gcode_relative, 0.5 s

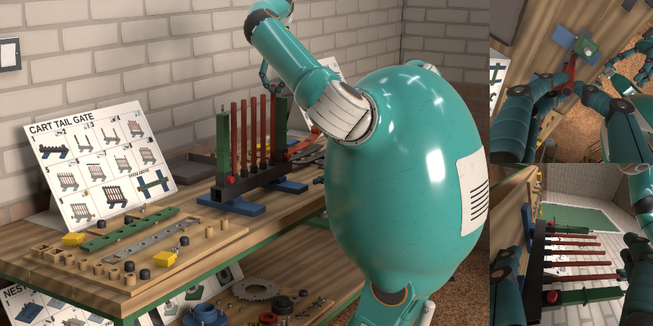R 287 -174 962, 23 95 21, -23 -16 96, 126, tips 0 -75 146, 12 74 147, -12 74 147. L 434 -127 1161, 6 3 -100, -86 -51 -6, 1, tips 0 9 144, 12 -12 146, -12 -7 146. Base. Camera -721 1568 1523, 58 -77 -28, -80 -60 -1

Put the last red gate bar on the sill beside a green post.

T2 G91 G1 X0.0 Y-0.5 Z-6.4 A0.0 B0.0 C0.0 S0.0
